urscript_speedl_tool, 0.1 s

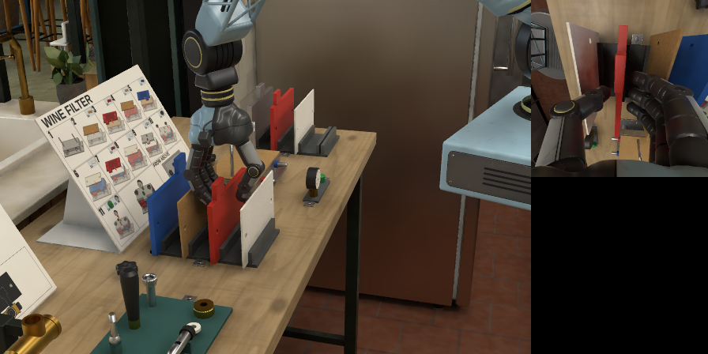R -86 567 1270, 6 100 -1, -95 6 30, 30, tips 0 -28 176, 30 26 178, 0 26 178, -30 25 178. Camera 684, -1 39 92, 100 2 0

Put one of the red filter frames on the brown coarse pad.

speedl(in_tool([0.000, 0.000, 0.000, 0.00, 0.00, 0.00]), a=5)
rq_move(211)
set_thumb([0.000, 0.032, 0.001])
set_index([0.000, -0.025, 0.000])
set_middle([0.000, -0.020, 0.000])
set_ring([0.000, -0.025, 0.000])
